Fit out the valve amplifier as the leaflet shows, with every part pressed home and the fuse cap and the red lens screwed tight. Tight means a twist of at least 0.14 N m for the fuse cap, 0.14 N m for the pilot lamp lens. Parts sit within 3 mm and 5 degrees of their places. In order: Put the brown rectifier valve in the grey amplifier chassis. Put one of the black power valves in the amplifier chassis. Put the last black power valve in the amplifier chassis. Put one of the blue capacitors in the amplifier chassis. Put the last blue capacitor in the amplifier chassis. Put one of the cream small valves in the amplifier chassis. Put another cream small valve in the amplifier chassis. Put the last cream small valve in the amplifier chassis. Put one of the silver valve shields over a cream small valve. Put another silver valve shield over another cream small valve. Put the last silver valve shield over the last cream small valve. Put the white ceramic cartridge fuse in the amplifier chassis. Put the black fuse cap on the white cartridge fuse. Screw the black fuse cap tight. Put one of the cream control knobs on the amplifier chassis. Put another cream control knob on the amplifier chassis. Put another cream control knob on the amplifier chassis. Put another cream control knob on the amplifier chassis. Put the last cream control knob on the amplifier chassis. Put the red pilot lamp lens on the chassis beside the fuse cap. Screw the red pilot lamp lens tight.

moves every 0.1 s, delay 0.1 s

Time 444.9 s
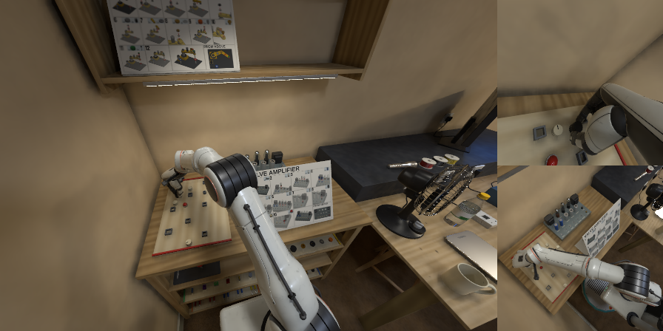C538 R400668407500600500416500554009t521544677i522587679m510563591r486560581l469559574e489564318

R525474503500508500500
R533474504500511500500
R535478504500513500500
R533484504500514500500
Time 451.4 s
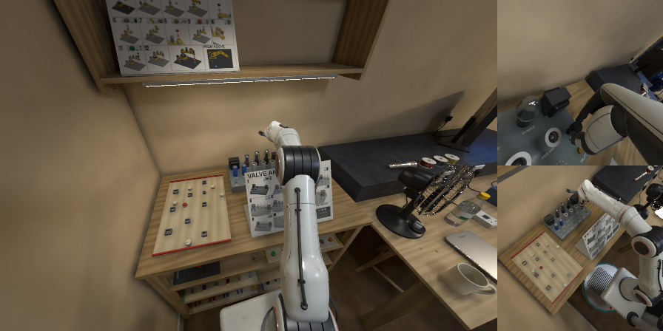C538 R551654458500600500578500563010t523545677i522587679m510564589r486561579l469559572e527565332

R500504499
R500503499
hold
Rt500512497
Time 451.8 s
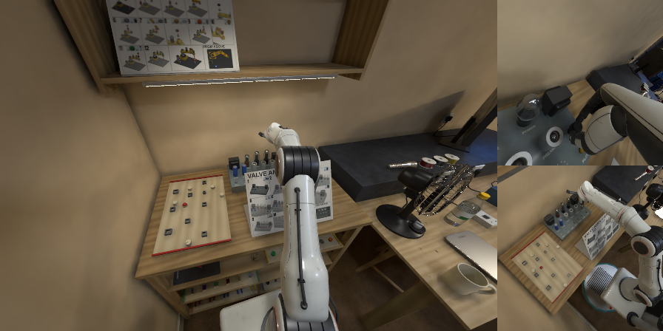C538 R551656458500600500578500563010t523545677i522587679m510564589r486561579l469559572e527565333

R500499499
hold
hold
hold
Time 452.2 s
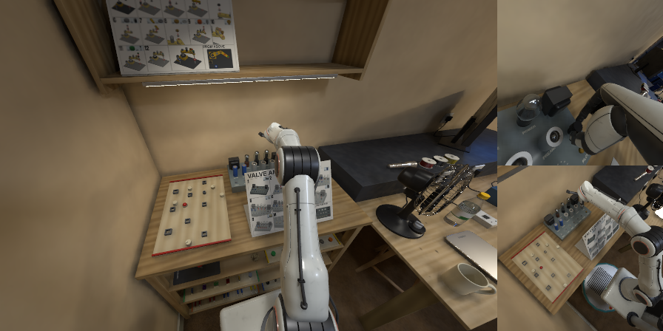C538 R551656458500600500578500563010t522544677i522587679m510564589r486561579l469559572e527565333

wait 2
R501499499
R501498499
hold
R501498499
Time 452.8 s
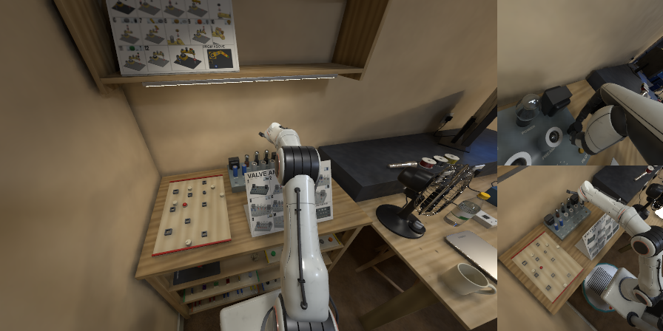C538 R551655458500600500578500563010t522544677i522587679m510564589r486561579l469559572e527565333

hold
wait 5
R500499498
hold
hold
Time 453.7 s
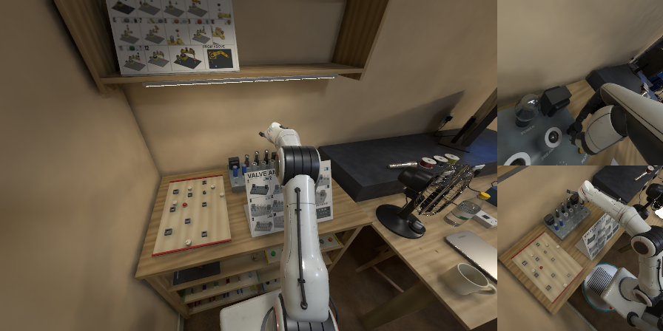C538 R552655458500600500578500563010t522544677i522587679m510564589r486561579l469559572e527565333

R500500499
R500501499
hold
R500500499
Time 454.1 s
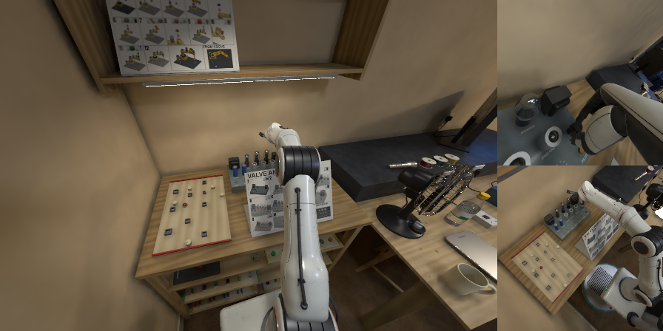C538 R552656458500600500578500563010t522544677i522587679m510564589r486561579l469559572e527565333

R500500499
R500501499
R500501499
R500500498
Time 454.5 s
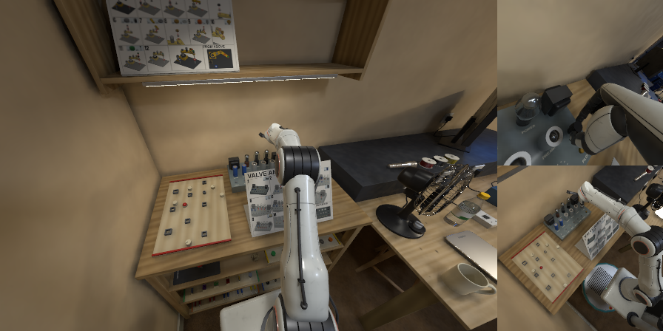C538 R552656458500600500578500563010t522544677i522587678m510564589r486561579l469559572e527565333

R500501498
hold
R500502499
R500499499
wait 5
R501500498
R501501498
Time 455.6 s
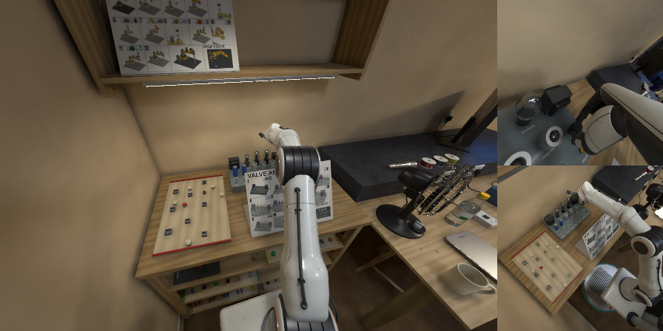C538 R551656458500600500578500563010t522544677i522587679m510564589r486561579l469559572e527565333

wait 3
Rt501504499i501496499m500500502r500499501l500500501
Rt500496500i500504500m500500503r500499503l500499502
Rt498495500i502505500m500499504r500499504l501499503
Rt491498500i507502500m500499504l501499503
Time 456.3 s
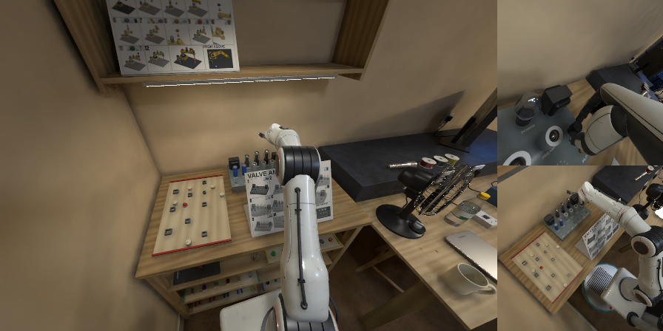C538 R552657458500600500578500563013t523542677i523589678m510563591r486560581l468559574e528565333

Rt485503500i514497500m500500503r500500503l501500503
Rt483508500i516493500m500500503
Rt489509500i511492500r500500502
Rt497509500i502492499m500500502l500499501
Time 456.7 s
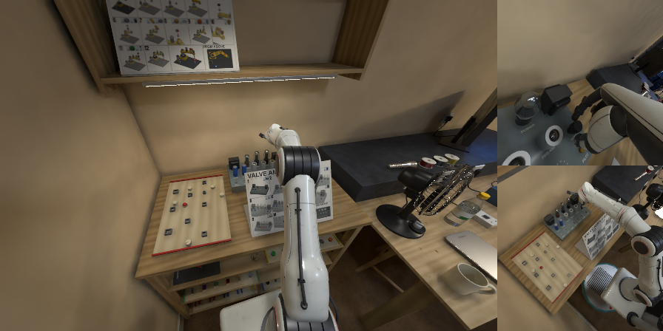C538 R552657458500600500578500563008t505545677i539586679m510563596r486560585l469558577e528565333

Rt505510499i496490498r500499501l500499501
Rt508510499i494489498m500500501
Rt509505500i495492498m500500501r500500501l501500501
Ri495493498
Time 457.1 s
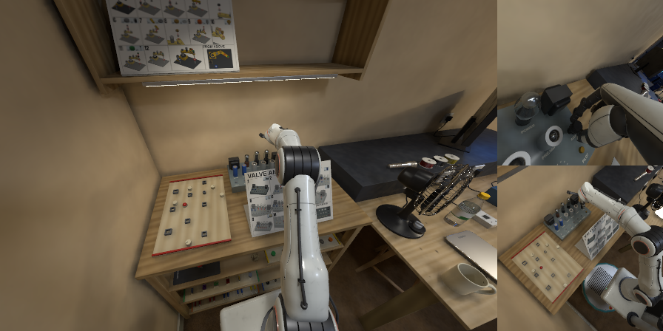C538 R552657458500600500578500563000t506552677i539581679m510563597r486559586l469557578e527565333

Rt509504499i494494497r500500501
Rt511504498i493494496m500500501l500500501
Rt512504498i492493497
Rt513505498i492493497
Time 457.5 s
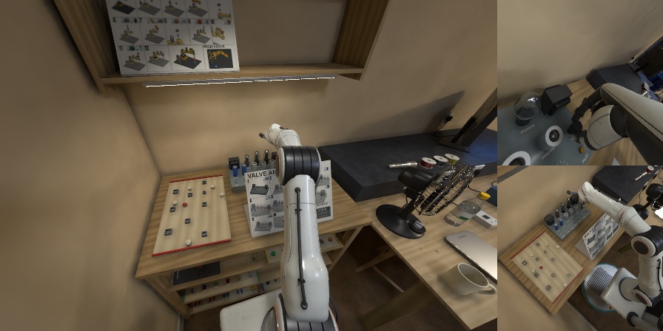C538 R552657458500600500578500563004t511549677i533584679m510563598r486559587l469557579e527565333

Rt513507498i493492497
Rt511509497i494491497
Rt509510497
Rt504499500i497501500
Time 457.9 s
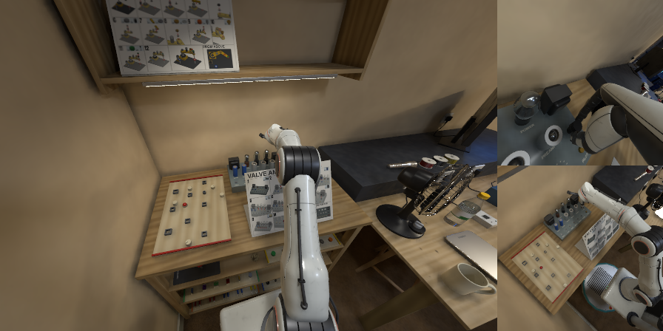C538 R552657458500600500578500563009t521545677i523587679m510563599r486559587l469557579e527565333

Rt503496500i499504500r500500501
Rt501495500i499505500
Rt495497500i504503500
Rt487501500i512499500
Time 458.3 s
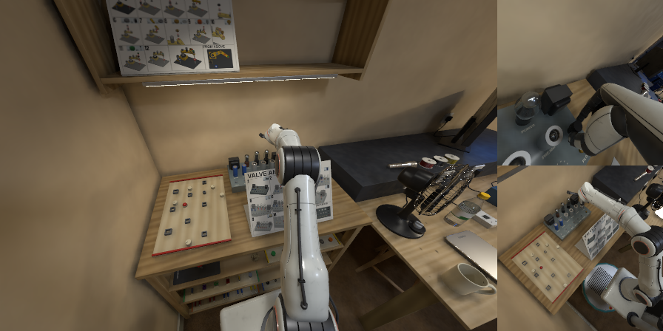C538 R552657458500600500578500563015t524540677i521590679m510563599r486559588l469558580e527565333

Rt482506500i517494500
Rt484509500i515492500
Rt493510499i507492499
Rt502510499i499491498
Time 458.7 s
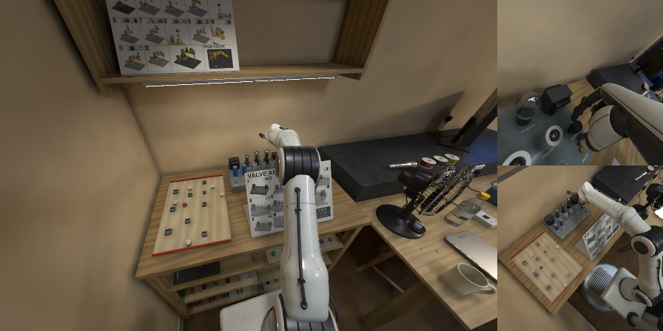C538 R552657458500600500578500563008t506545678i539586679m510563599r486559588l469558580e527565333

Rt508511499i495489498
Rt509506500i494492498
hold
Rt508504499i494494497
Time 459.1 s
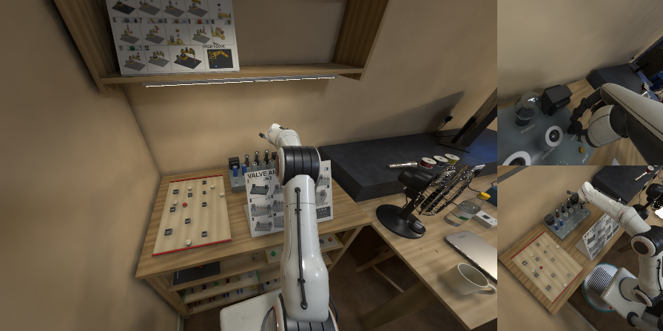C538 R552657458500600500578500563000t507552677i538581679m510563599r486559588l469558580e527565333

Rt510504498i494494497
Rt511504498i493494497
Rt512505498i492493497
Rt512507498i492492497
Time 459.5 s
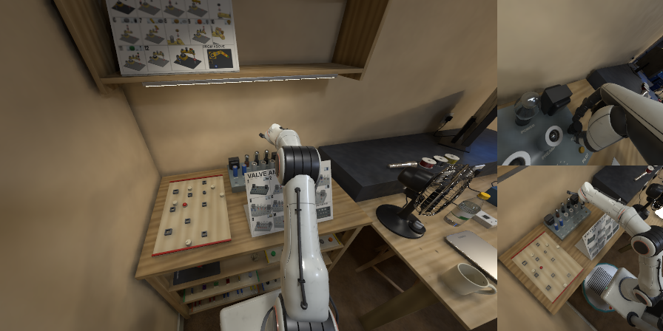C538 R552657458500600500578500563005t512548677i532585679m510563599r486559588l469558580e527565333

Rt511508498i493491497
Rt510509497
Rt505500500i497500500
Rt503497500i498503500
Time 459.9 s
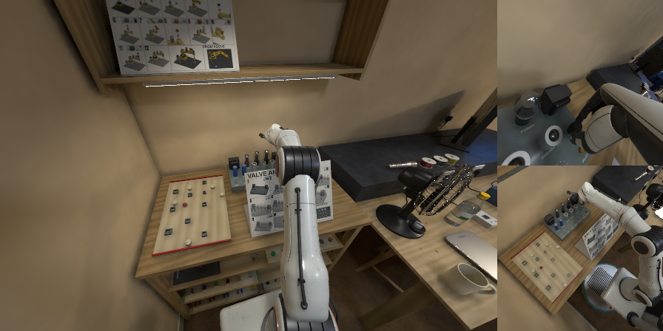C538 R552657458500600500578500563009t522544677i523587679m510563599r486559588l469558580e527565333

Rt502495500i499505500
Rt499496499i502504499
Rt490499500i509501500
Rt483505500i515496500
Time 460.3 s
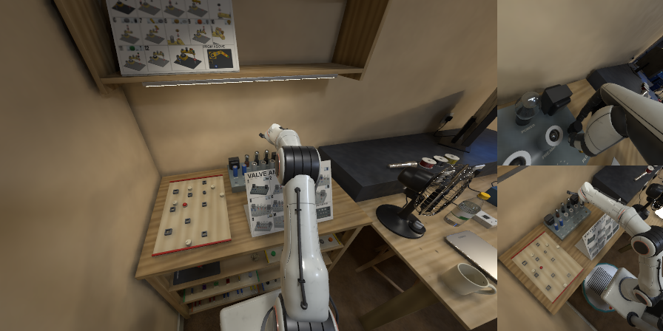C538 R552657458500600500578500563016t523540677i523591678m510563599r486559588l469558580e527565333

Rt481509500i516492500
Rt489510499i510491499
Rt499510499i502491499
Rt506510499i496490498
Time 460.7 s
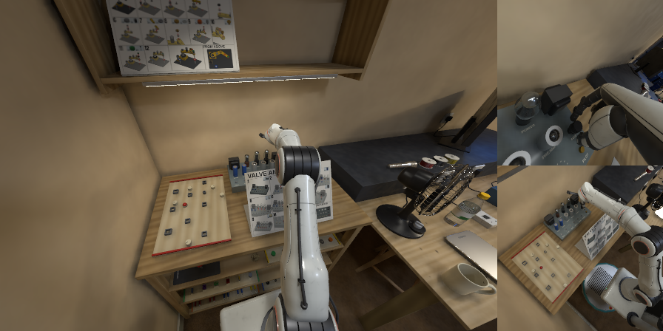C538 R552657458500600500578500563003t503549677i541583678m510563599r486559588l469558580e527565333

Rt508510499i494490498
Rt508505500i495492498
Rt509504500i495493498
Rt510504499i494494497
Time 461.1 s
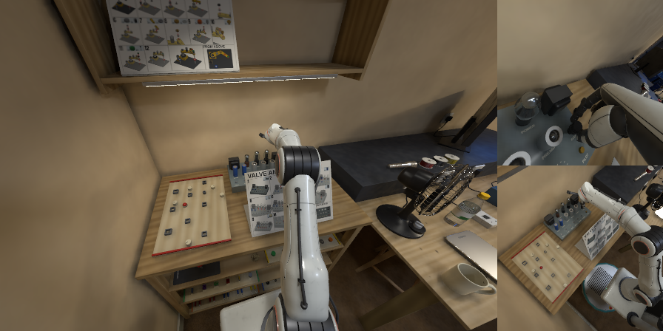C538 R552657458500600500578500563000t507552677i538581679m510563599r486559588l469558580e528565333

R500500499t511504499i493494497
Rt512505498i492494497
Rt513506498i492493497
Rt513508497i492492497
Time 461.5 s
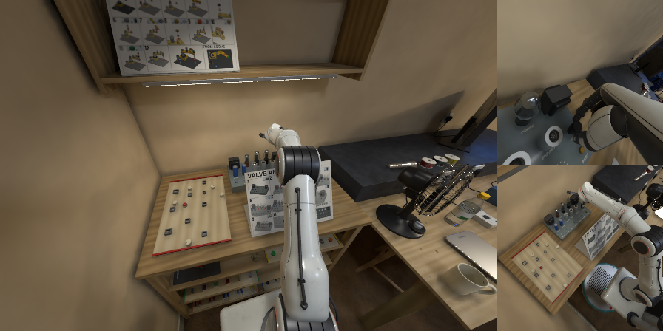C538 R552657458500600500578500563006t513547677i530585679m510563599r486559588l469558580e528565333

Rt512509497
Ri497490497
Rt504499500i498502500
Rt503496500i499505500
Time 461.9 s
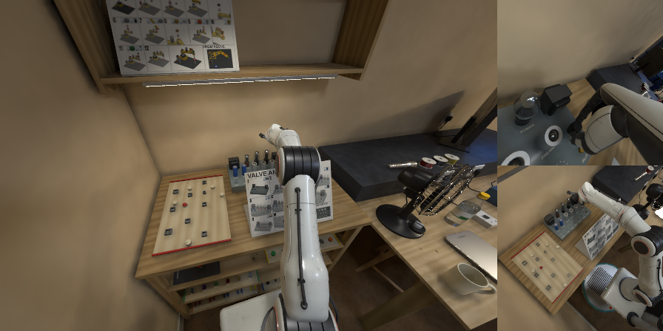C538 R552657458500600500578500563009t522544677i522586679m510563599r486559588l469558580e528565333

Rt501496500i500505500
Rt494498500i506503500
Rt485502500i513499500
Rt481507500i517494500
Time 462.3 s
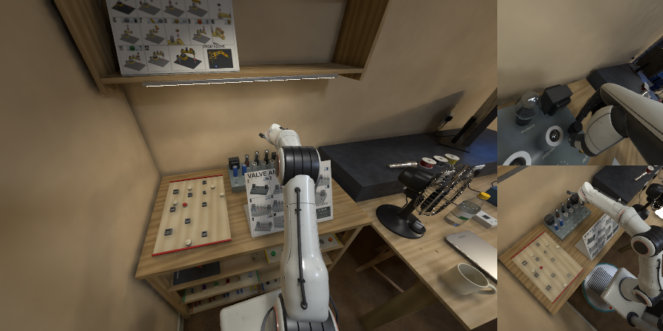C538 R552657458500600500578500563016t523540677i523591679m510563599r486559588l469558580e527565333

Rt486510500i513491500
Rt495510499i505491499
Rt504510499i498490498
Rt508510499i494490498
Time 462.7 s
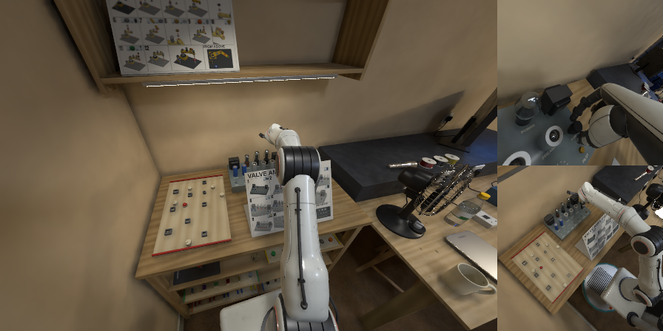C538 R552657458500600500578500563000t504551677i541581678m510563599r486559588l469558580e528565333

Rt509506500
Rt508505500i495493498
Rt509505499
Rt509505499i495494497
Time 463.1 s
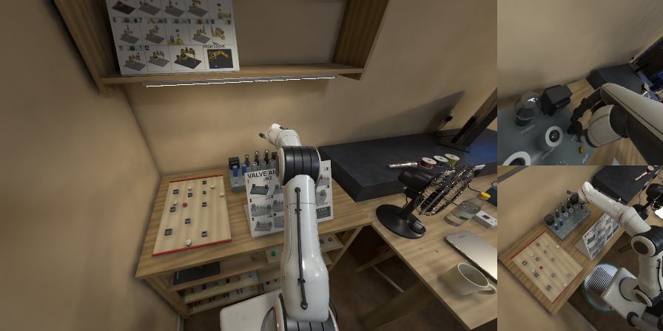C538 R552657458500600500578500563000t507551678i537581679m510563599r486559588l469558580e528565333

Rt510505498i494494497
Rt510505498i494494497
Rt510506498i494493497
Rt510507498i495492497
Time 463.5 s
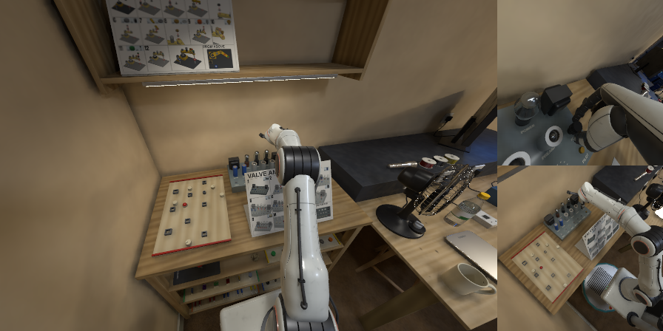C538 R552657458500600500578500563005t512547677i533584679m510563599r486559588l469558580e528565333

Ri496492497
Rt502499500i498501500
Rt500496500i500504500
Rt499496500i501505500
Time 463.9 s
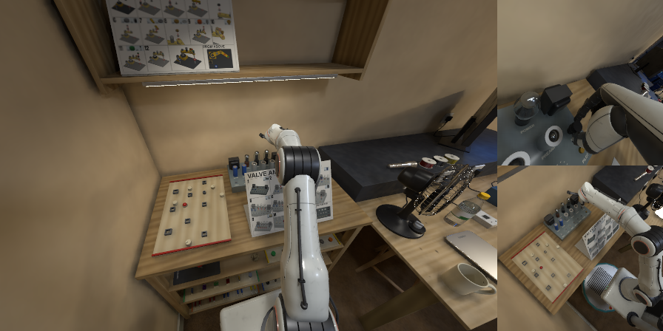C538 R552657458500600500578500563008t516545677i528586679m510563599r486559588l469558580e527565333

Rt497498500i504502500
Rt493501500i508499500
Rt489505500i510495500
Rt490507500i509493500
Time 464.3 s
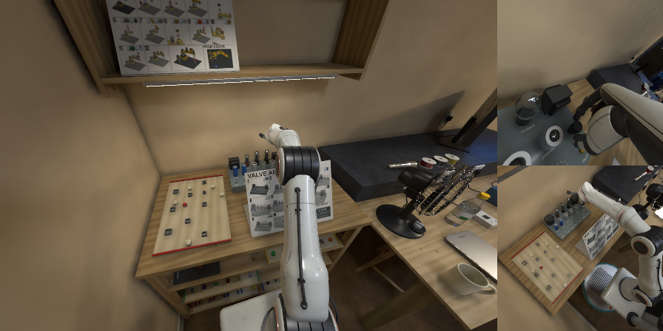C538 R552657458500600500578500563013t510542677i535589679m510563599r486559588l469558580e527565333

Rt495508499i504493499
Rt503509499i499492498
Rt508510499i495490497
Rt508509500i494490498
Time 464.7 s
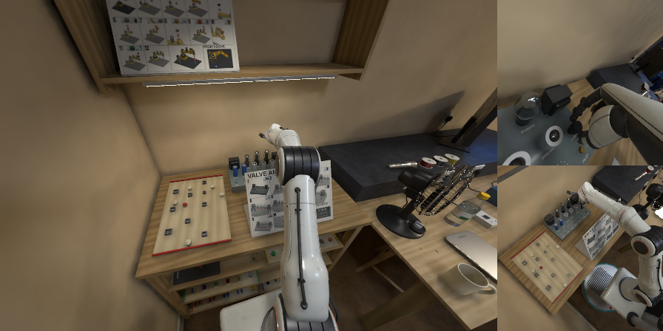C538 R552657458500600500578500563000t505552677i540581678m510563599r486559588l469558580e528565333

Rt508505500i495493498
Ri496493498
R500500498
Ri497493498
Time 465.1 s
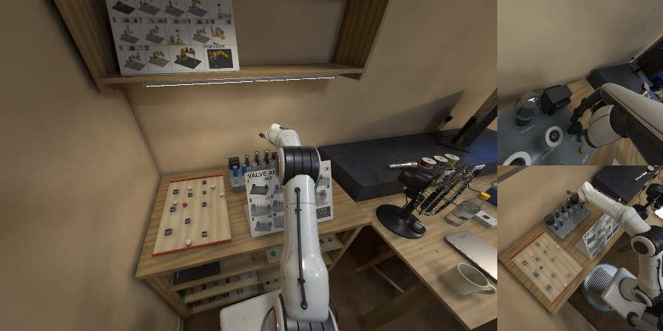C538 R552657458500600500578500563000t507552677i538581679m510563599r486559588l469558580e528565333

Rt507505499
Ri496493497
Rt507505499
hold
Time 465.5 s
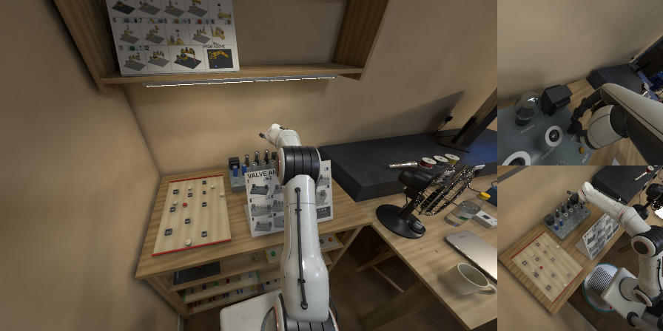C538 R552657458500600500578500563001t508551677i537582679m510563599r486559588l469558580e528565333

hold
Rt502505499i498493498
Rt498500500i502499499
Rt495496500i503502500
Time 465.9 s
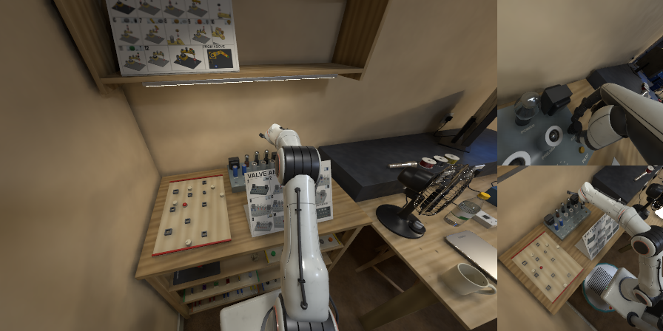C538 R552657458500600500578500563001t508550677i536583679m510563599r486559588l469558580e527565333

Rt498495500i501504500
Rt505493500i495506500
Rt512493500i488507500
Rt515494500i486505500
